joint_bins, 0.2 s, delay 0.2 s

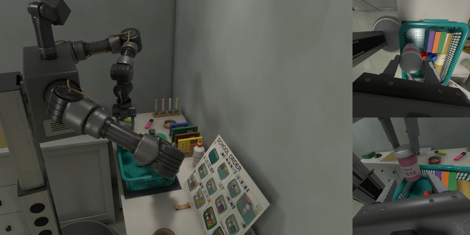R joints 66 43 -111 106 -11 35 -136, 356 -71 1005, -34 91 -26, 94 34 -3, 80. L joints 102 -6 -105 122 -70 1 106, 334 -6 1065, 0 0 -100, 93 -36 0, 58. Torso joints 878. Base. Camera 37 -1157 1820, 38 77 -51, 91 -42 4

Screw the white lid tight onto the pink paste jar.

124 120 129 128 130 120 127 185 128 128 128 128 128 128 128 108 128 128 128 128
